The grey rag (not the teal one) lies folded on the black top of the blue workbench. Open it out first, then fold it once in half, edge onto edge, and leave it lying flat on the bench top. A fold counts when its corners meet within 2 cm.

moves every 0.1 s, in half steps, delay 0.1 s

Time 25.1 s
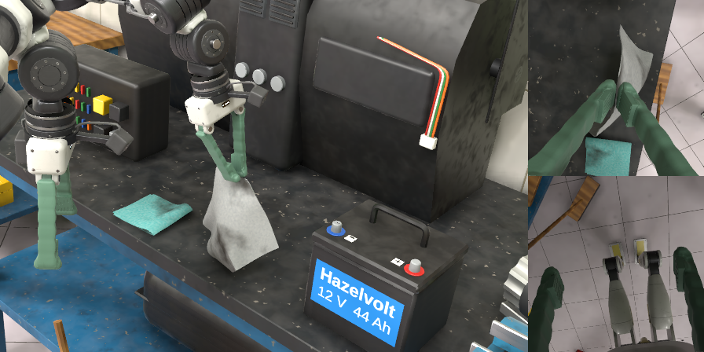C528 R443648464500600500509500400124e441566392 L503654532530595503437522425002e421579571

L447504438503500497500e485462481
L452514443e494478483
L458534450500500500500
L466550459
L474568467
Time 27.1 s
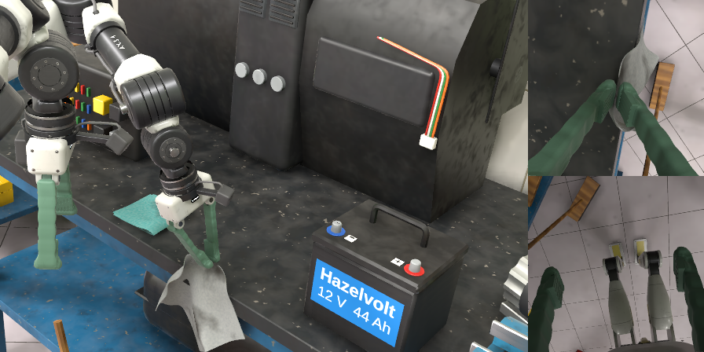C528 R443648464500600500509500400124e441566392 L497694525532594507438527426002e429594572

L548506557504500493500
L548504559506500492500
L550502558507500494500e502524510
L550504558507500494500
L548506559506500492500
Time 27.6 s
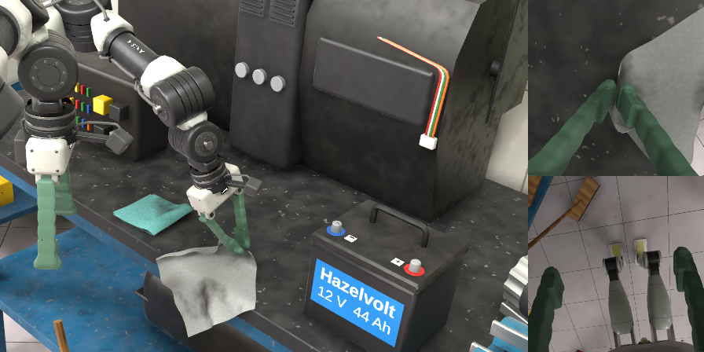C528 R443648464501600500509500400124e441566392 L510696541537592512439534428002e429599575

L548504559506500492500
L548504559507500494500
L550504556507500494500
L548504557507500494500
L548504559506500492500
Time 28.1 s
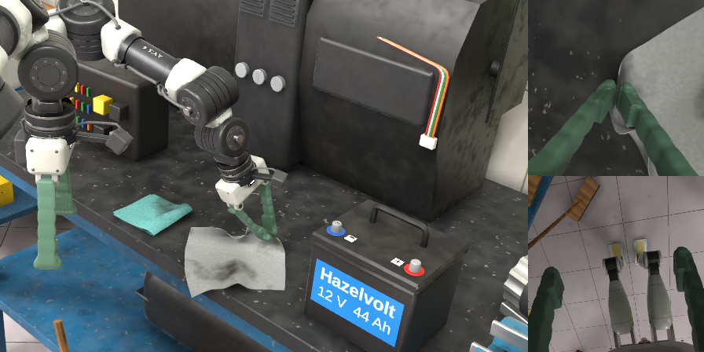C528 R443648464501600500509500400124e441566392 L524697558541589517441541430002e430603575

L548504559506500492500
L545504553507500494500
L528502533
L510500510
L500500500501500498500
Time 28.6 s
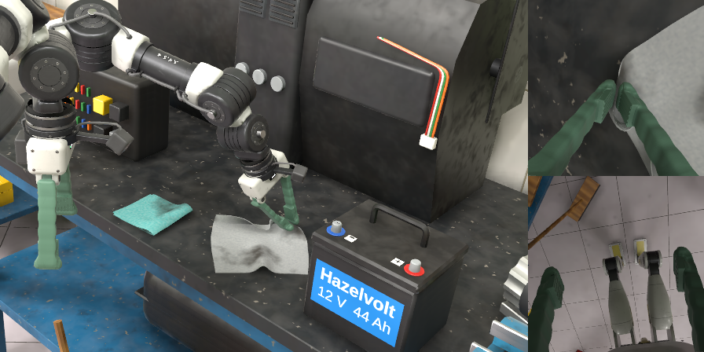C528 R443648464500600500509500400124e441566392 L535698570545587521443546432002e433607573

hold
hold
L502500500500500500518
hold
hold
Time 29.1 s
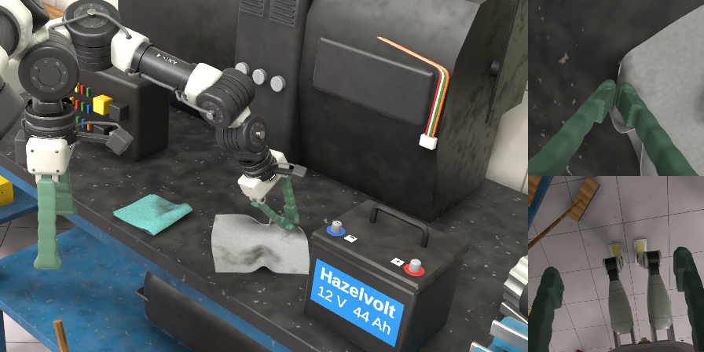C528 R443648464500600500509500400124e441566392 L535698570545586522443547433003e433607573

hold
hold
hold
L500500500500500500520
hold
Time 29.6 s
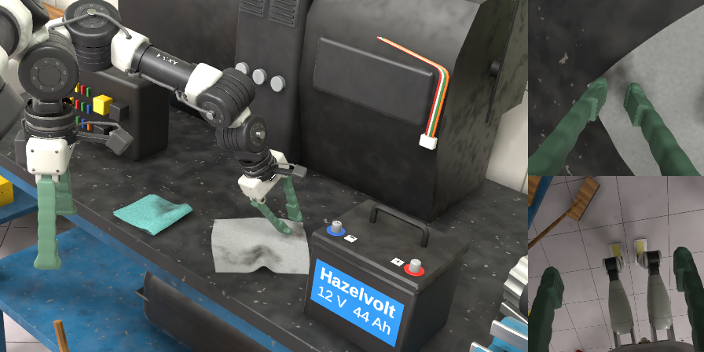C528 R443648464500600500509500400124e441566392 L535698570545586522443547433023e433607573

hold
hold
hold
hold
L490464492495494497506
L479426482487486497530
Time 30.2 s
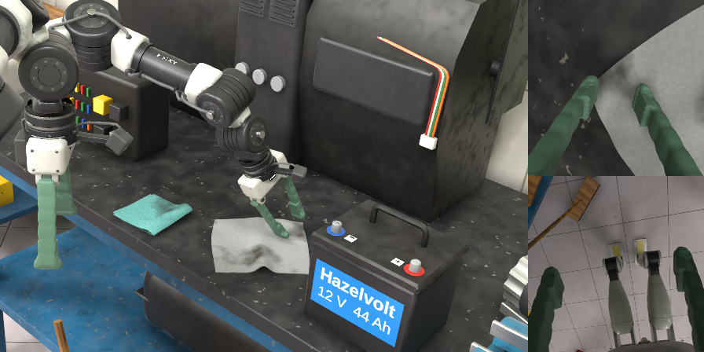C528 R443648464500600500509500400124e441566392 L534698570545587522443547432040e433607573

L467412473474468494500e470456521
L459416464461452491540e464462529
L454418459456446488533e457468537
L449420458454444488540
L449420456453444490529
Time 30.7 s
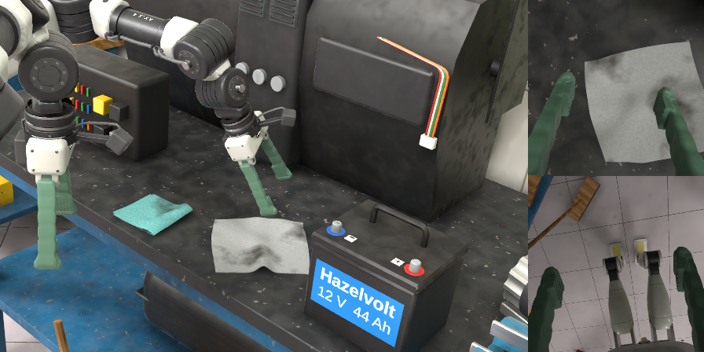C528 R443648464500600500509500400124e441566392 L524674561547587512479525405098e423597581

L451426458457448491500
L471454474474468494500
L490486492
hold
L502500500499500502500
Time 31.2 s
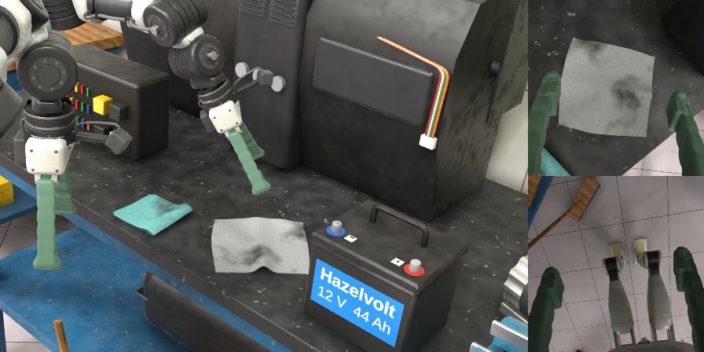C528 R443648464500600500509500400124e441566392 L515662554550586505509501400120e415594587

hold
hold
L506536501500500508482
L513572503498500517464
L517588502499498521500
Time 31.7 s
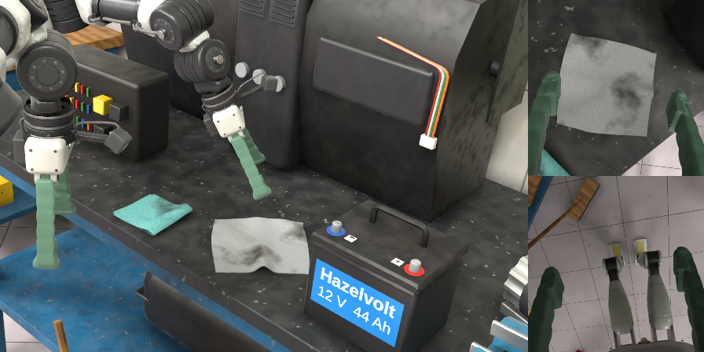C528 R443647464501600500509500400124e441566392 L516667554546589504509500400120e417595586

L517582502499498521460
L513578501498498519460e544524459
L511574502498498519460
L511568502497500515471
L509564502498500511500
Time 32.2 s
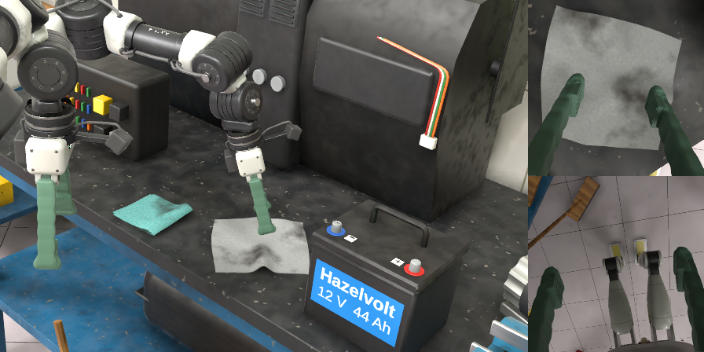C528 R443648464501600500509500400124e440566392 L521690554526596502511500401057e432605573

L505554503
L502540500
L500530500500500500500
L500524500
hold
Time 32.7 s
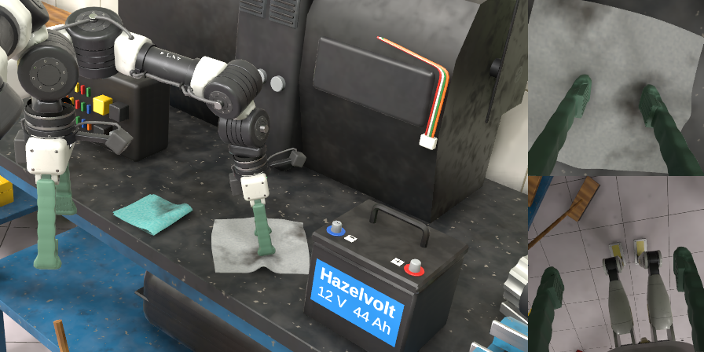C528 R443648464501600500509500400124e441566392 L521701555524597502511500401056e434610571

L500508500
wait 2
L500508500500500500490
L500508500500500500490
L500508500500500500490
L500508502500500500490
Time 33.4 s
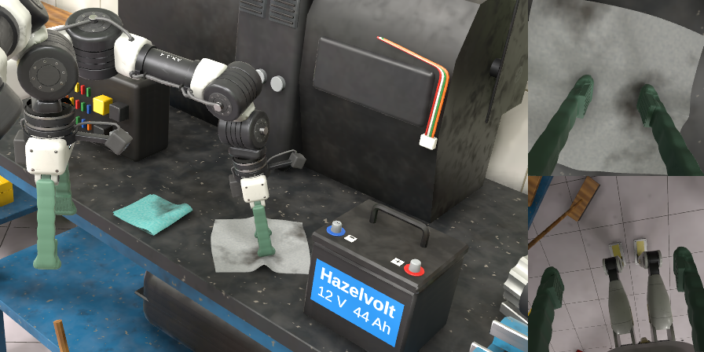C528 R443648464500600500509500400124e441566392 L521701554524597503511500401047e434611571

L499506502500500500490
L499506502500500500490
L500506500500500500490
L500506500500500500490
L500506500500500500490
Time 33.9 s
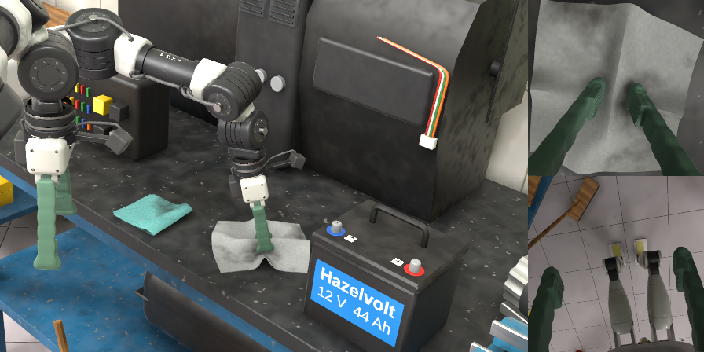C528 R443648464500600500509500400124e441566392 L521701555524597503511500401026e434611572

L500504500500500500490
L500504500500500500492
L500502500500500500495
hold
hold
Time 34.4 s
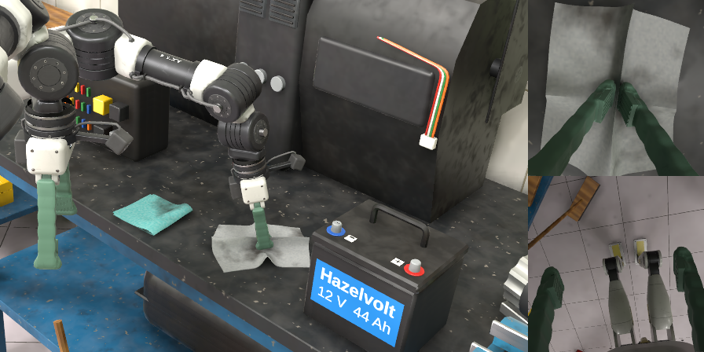C528 R443648464500600500509500400124e441566392 L521702555524597503511500401002e434611572

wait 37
L500504500
hold
hold
L500498502502514501500
L500490502505528503500
L502484500506534501500
L500484500508534500500
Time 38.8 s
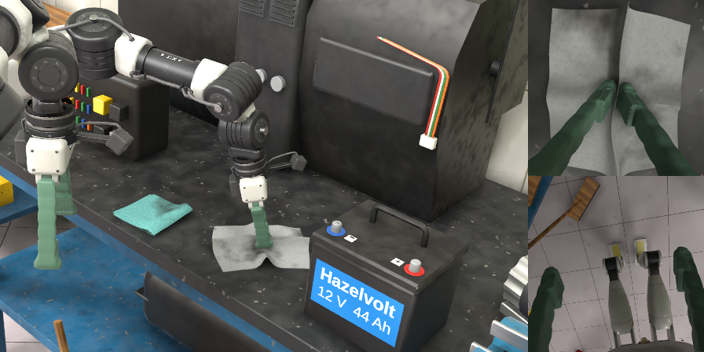C528 R443648464500600500509500400124e441566392 L521701555524597502500502400002e434610571

L498484500506534501500
L500484498506534501500
L500484500507534503500
L500486500507534503500
L502484500506534501500
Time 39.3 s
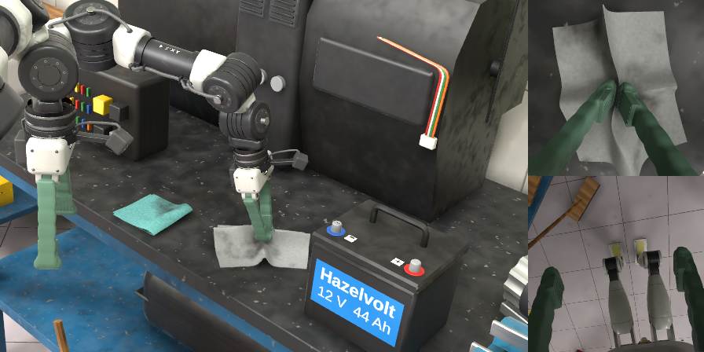C528 R443648464500600500509500400124e441566392 L521697555523597501468508406002e434606571

L500482498506534501500e498476492
L497478497507534503500
L494472491508532500500
L486464485515520493500
L481454480519508485500
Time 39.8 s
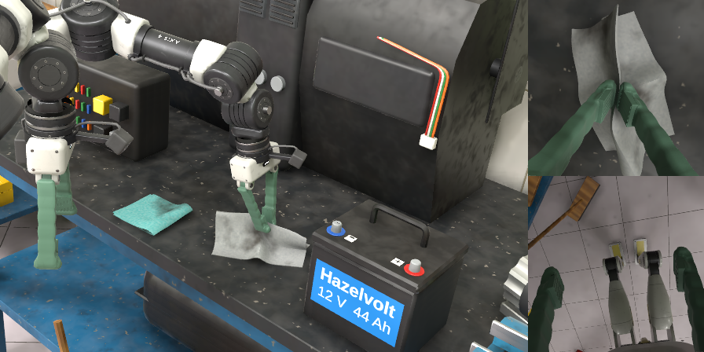C528 R443648464500600500509500400124e441566392 L521691554523597500439514422002e433600569

L472452467517502486500
L463456457514500491500
L457466448507500496500
L454474441
L449480440
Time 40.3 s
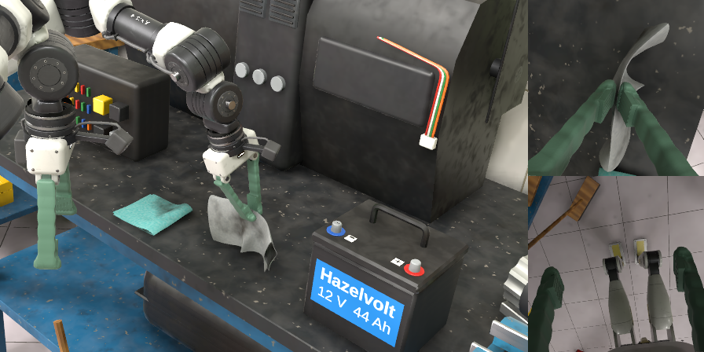C528 R443648464500600500509500400124e441566392 L512679544533594512439531427002e427590572

L447484438
L446492436e497478486
L448498436
L449508438
L452516441
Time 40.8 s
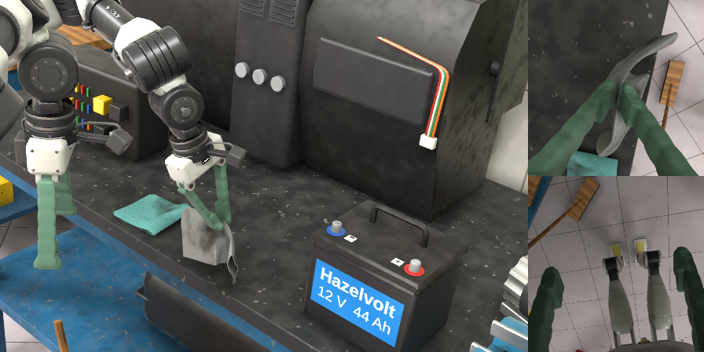C528 R443648464500600500509500400124e441566392 L498676526533594512439531427002e426585569

L458528450
L466542459500500500500
L475558471
L485564481
L492542492e513518493
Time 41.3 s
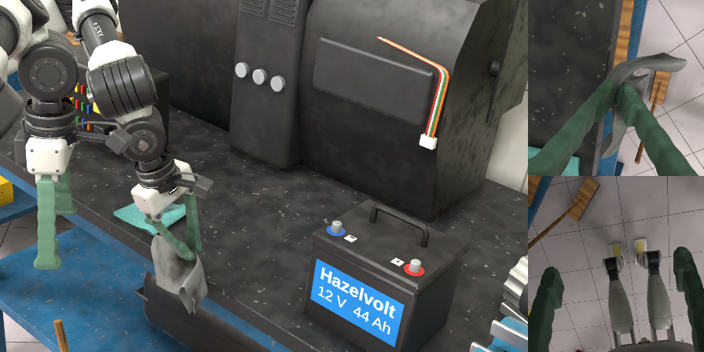C528 R443648464500600500509500400124e441566392 L487685514533593512439532427002e431588564

L498514499
hold
hold
hold
hold
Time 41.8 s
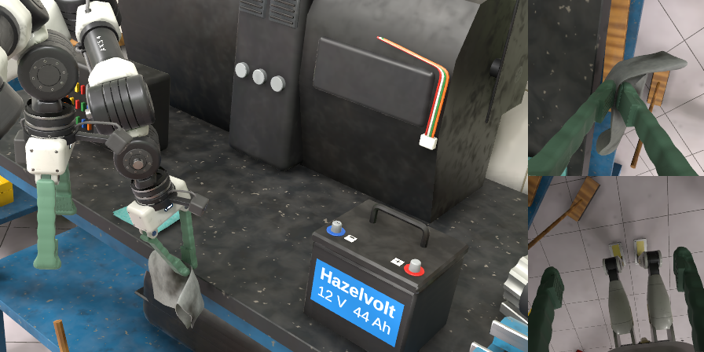C528 R443648464501600500509500400124e441566392 L486691513533594512439531427002e433590563

hold
hold
hold
hold
hold
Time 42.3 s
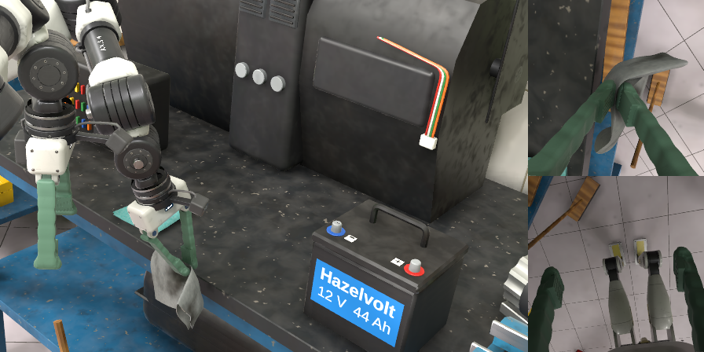C528 R443648464500600500509500400124e441566392 L486691513533594512439531427002e433590563

hold
hold
hold
hold
hold
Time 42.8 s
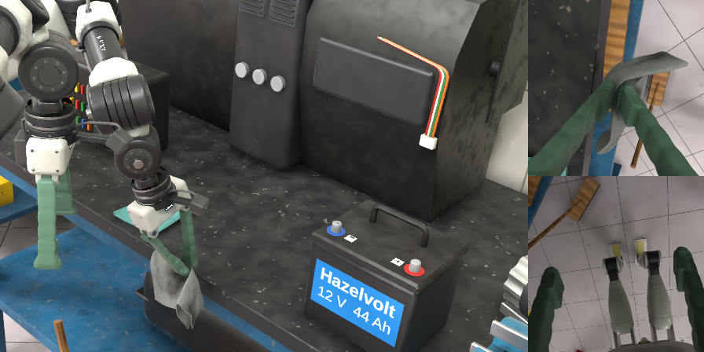C528 R443648464500600500509500400124e441566392 L486691513533594512439531427002e433590563

hold
hold
hold
hold
hold
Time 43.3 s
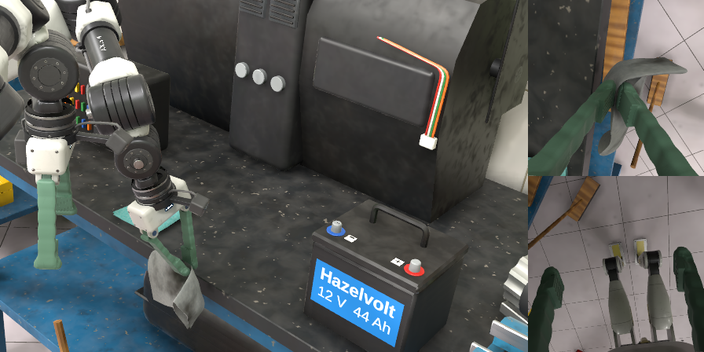C528 R443648464500600500509500400124e441566392 L486691513533594512439531427002e433590563

hold
hold
hold
hold
hold
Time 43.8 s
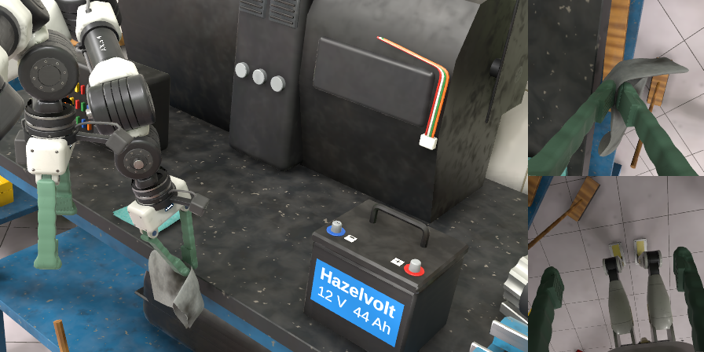C528 R443648464500600500509500400124e441566392 L486691513533594512439531427002e433590563

hold
hold
hold
hold
hold
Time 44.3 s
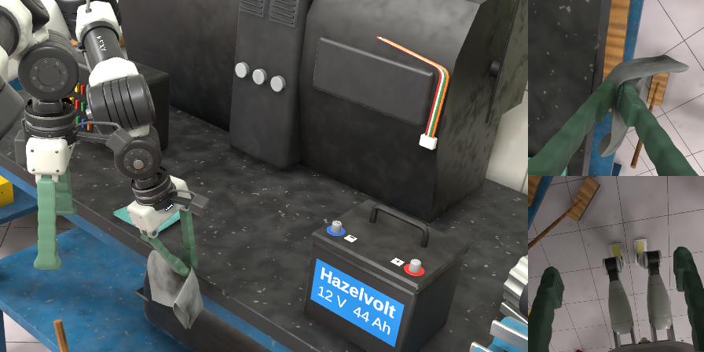C528 R443648464500600500509500400124e441566392 L486691513533594512439531427002e433590563

hold
hold
hold
hold
hold
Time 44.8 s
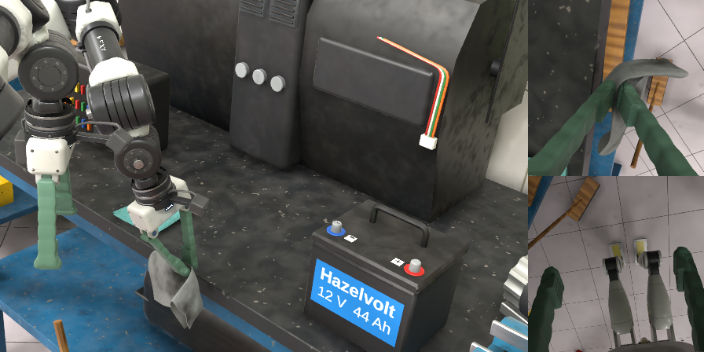C528 R443648464500600500509500400124e441566392 L486691513533594512439531427002e433590563

hold
hold
hold
hold
hold
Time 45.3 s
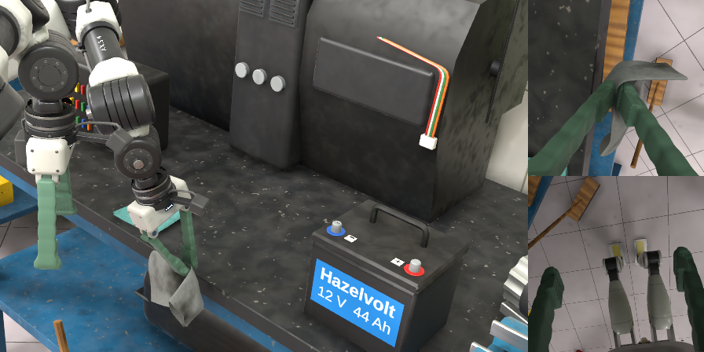C528 R443648464500600500509500400124e441566392 L486691513533594512439531427002e433590563

hold
hold
hold
hold
hold
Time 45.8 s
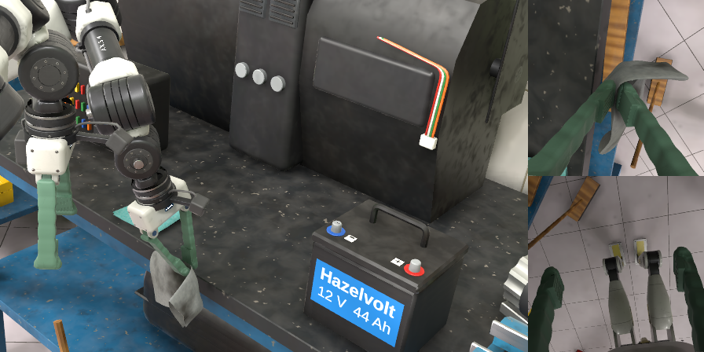C528 R443648464500600500509500400124e441566392 L486691513533594512439531427002e433590563

hold
hold
hold
hold
hold
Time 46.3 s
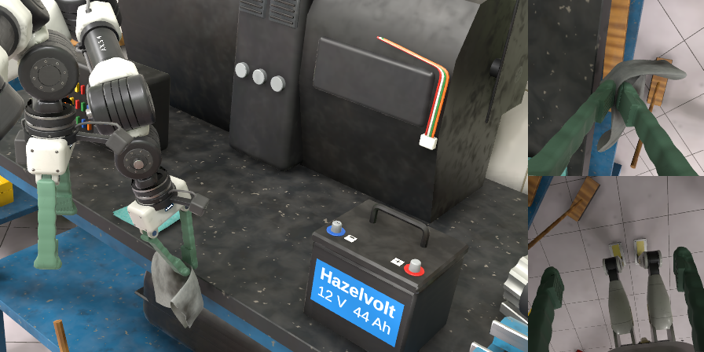C528 R443648464500600500509500400124e441566392 L486691513533594512439531427002e433590563

hold
hold
hold
hold
hold
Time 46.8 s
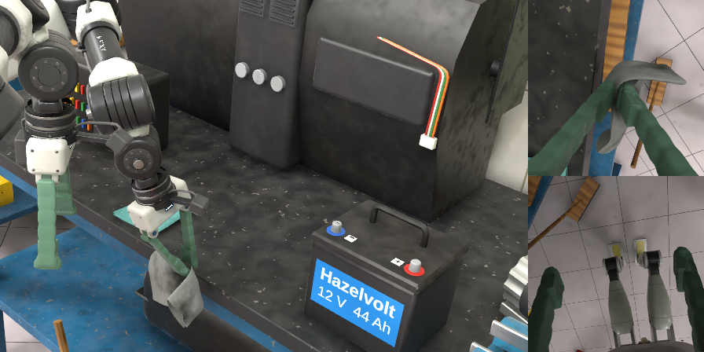C528 R443648464500600500509500400124e441566392 L486691513533594512439531427002e433590563

hold
hold
hold
hold
hold
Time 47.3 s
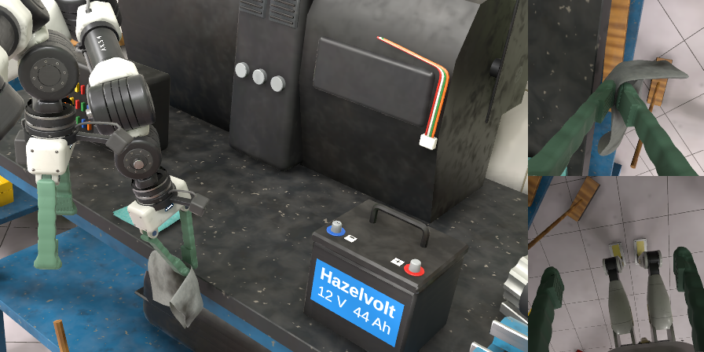C528 R443648464500600500509500400124e441566392 L486691513533594512439531427002e433590563

hold
hold
hold
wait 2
L503510505495486503500
L509520510489474507500
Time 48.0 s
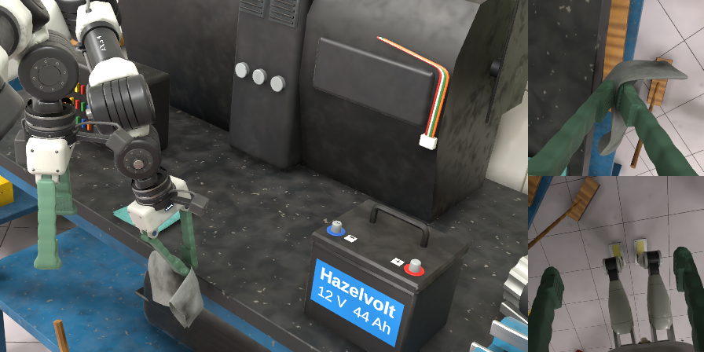C528 R443648464500600500509500400124e441566392 L486691513532594512442529424002e433591563

L511524514485470507500
L511524514485470507500
L514520517487470507500
L518518523487474507500
L525516529483490508500
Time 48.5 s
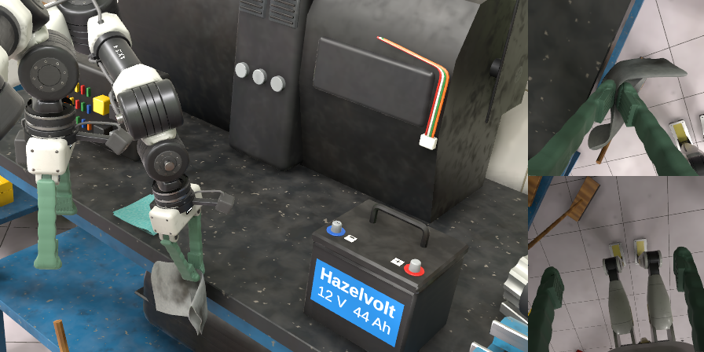C528 R443648464500600500509500400124e441566392 L490697517523597508462516409002e434596566

L529514536481508508500
L535510543483518506500
L539508546487520505500e487510524
L542506548493526504500
L544502549498530500500
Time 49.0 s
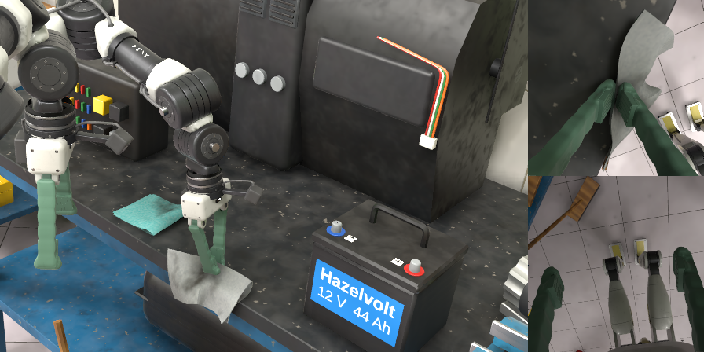C528 R443648464501600500509500400124e441566391 L499700528515599492452500412002e430602574

L542502550500528498500
L540502550500522498500
L542502550500512500500
L542502550
L544500549
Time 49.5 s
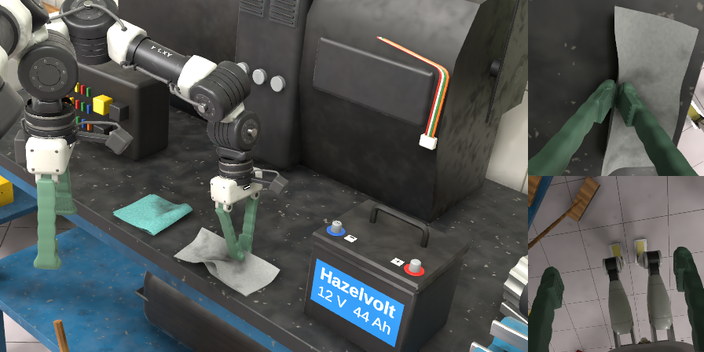C528 R443648464501600500509500400124e441566392 L511701542513598488435499424002e432603572

L540500548
L523502530
L508500508501500498500
hold
hold
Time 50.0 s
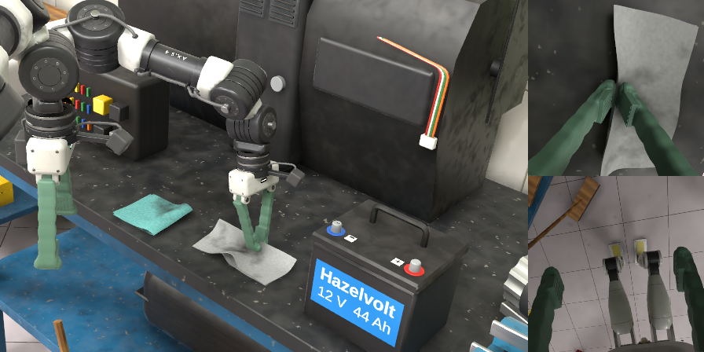C528 R443648464500600500509500400124e441566392 L518701550513598488435500424002e436606567

hold
L500502500500500500515
hold
L500500500
hold
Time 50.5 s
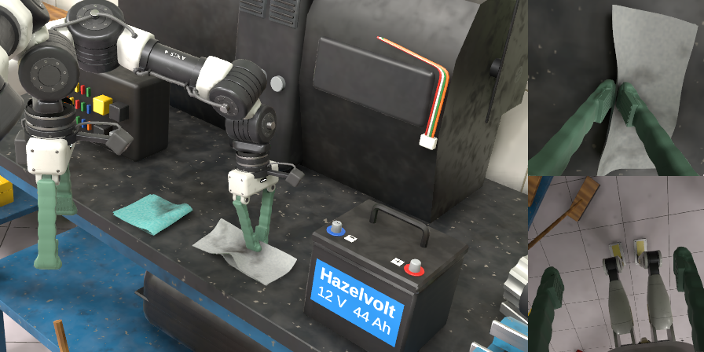C528 R443648464500600500509500400124e441566392 L518701550513598489435500424007e436605568

hold
hold
L500500500500500500518
hold
hold
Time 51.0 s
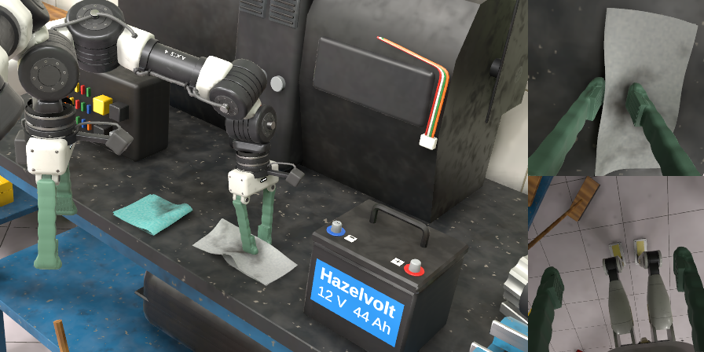C528 R443648464500600500509500400124e441566392 L518701550513598489435500424031e436605568

hold
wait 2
L498470499
L494440499498500499523
L489432498494500491500
L485438497489500486540
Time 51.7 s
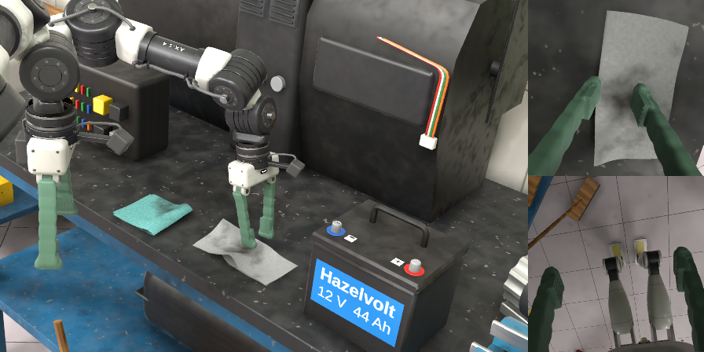C528 R443648464500600500509500400124e441566392 L517694550514598488435500424035e434602569

L484440500486500485539
L485440499484500483540
L483442496484500483534e440488559
L481442496484500483540
L481442496484500485500
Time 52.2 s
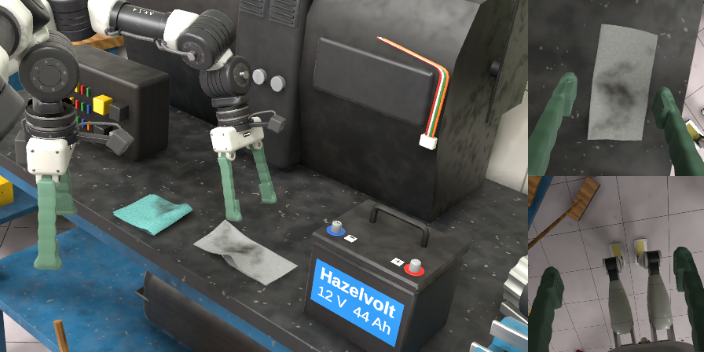C528 R443648464500600500509500400124e441566392 L513677549529593476436501423094e419597585

L483446498486500485500
L492466500
hold
L501500498498500500500
hold
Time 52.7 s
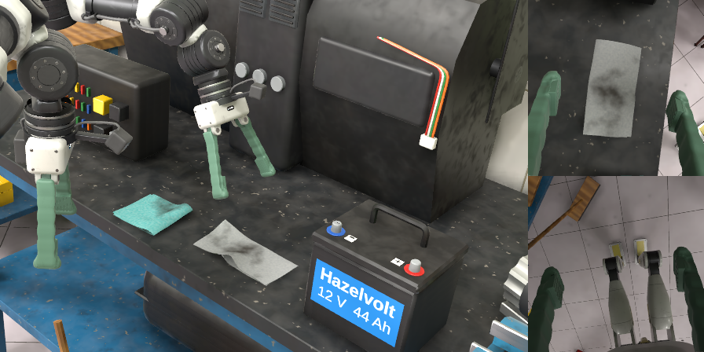C528 R443648464500600500509500400124e441566392 L509666549538587469436500423120e408597594

hold
L476486475
L454472445e484500512
L446464436e484502512
L447466438e492506508
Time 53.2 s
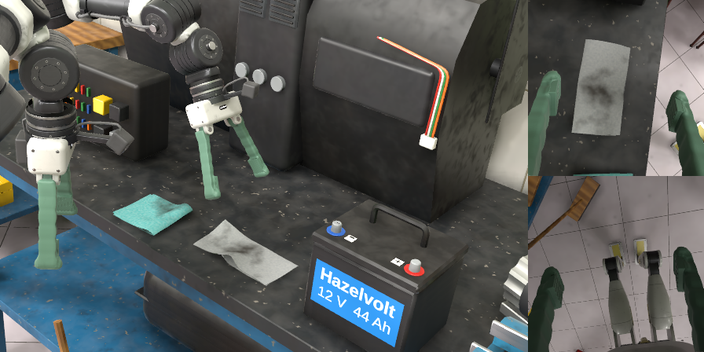C528 R443648464500600500509500400124e441566392 L504663543539587468436500423120e406597596

L449468438e497502503
L449468438e497488497
L448466436e495478495
L452468441
L469482464
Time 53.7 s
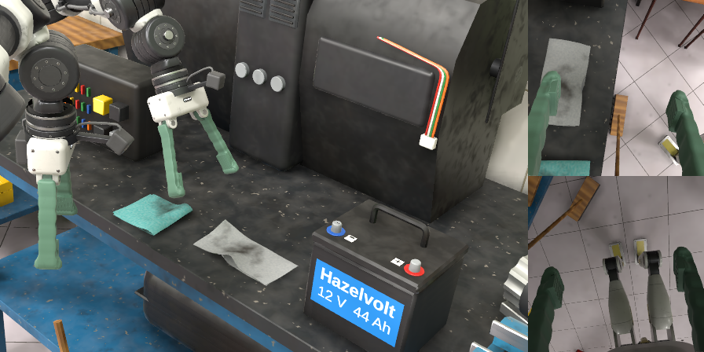C528 R443648464500600500509500400124e441566392 L490654526539586468436500423120e404595597

hold
hold
hold
hold
hold
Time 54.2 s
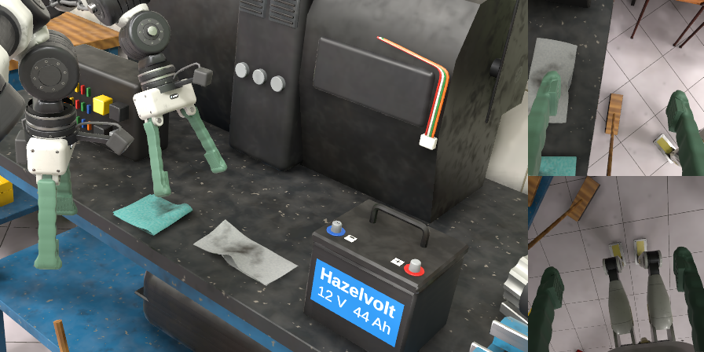C528 R443648464500600500509500400124e441566392 L486652521538587468436500423120e404593596

hold
L500500500
hold
hold
hold
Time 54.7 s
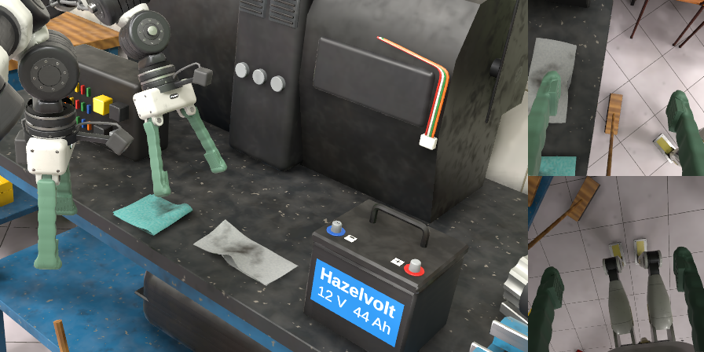C528 R443648464500600500509500400124e441566392 L486652521538587468436500423120e404593596

hold
hold
hold
hold
hold
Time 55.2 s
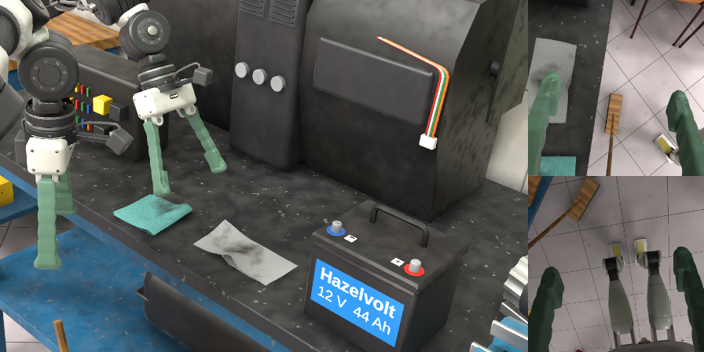C528 R443648464500600500509500400124e441566392 L486652521538587468436500423120e404593596

done
